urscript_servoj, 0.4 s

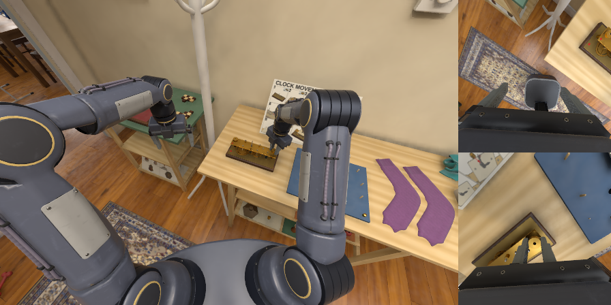R joints -9 48 -28 80 0 52 54, 552 -285 89, 0 0 -100, -90 -44 0, 24. L joints -16 29 -1 86 -20 72 23, 496 142 250, 0 0 -100, 0 -100 0, 110. Torso joints 506. Base. Camera 50 -10 736, 62 -7 -78, -11 -99 0
servoj([-0.1591, 0.8338, -0.4814, 1.4036, 0.0049, 0.9015, 0.9402]) # right
rq_move(198) # right
servoj([-0.2816, 0.5143, -0.0108, 1.4925, -0.3506, 1.2505, 0.4025]) # left
rq_move(0) # left
set_torso([0.506])
set_base([0.000, 0.000, 0.0000])

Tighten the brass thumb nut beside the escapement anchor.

servoj([-0.2734, 0.8934, -0.6937, 1.4009, 0.2261, 0.9178, 1.6945]) # right
rq_move(255) # right
set_base([0.000, 0.000, -0.0001])
